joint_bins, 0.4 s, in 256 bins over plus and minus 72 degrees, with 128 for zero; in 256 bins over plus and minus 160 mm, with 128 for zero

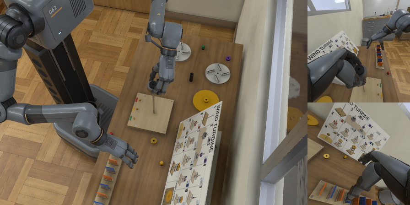R joints -1 42 -16 117 27 -63 21, 532 -277 157, 3 0 -100, 98 18 3, 96, tips 17 -13 122, 29 106 123, 6 107 125, -18 107 121. L joints 36 48 -43 117 72 -57 26, 504 2 256, -31 -36 -88, -75 66 -1, 40, tips 17 -18 123, 26 -75 124, 6 -74 124, -14 -43 57. Torso joints 757. Base. Camera 904 -566 1337, -29 40 -87, 84 55 -2

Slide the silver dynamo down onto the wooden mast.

128 128 128 128 128 128 128 255 128 128 128 128 128 128 128 128 128 128 128 128 128 128 127 128 126 128 128 67 128 128 128 128 128 128 128 128 128 128 128 128 128 128 128 128
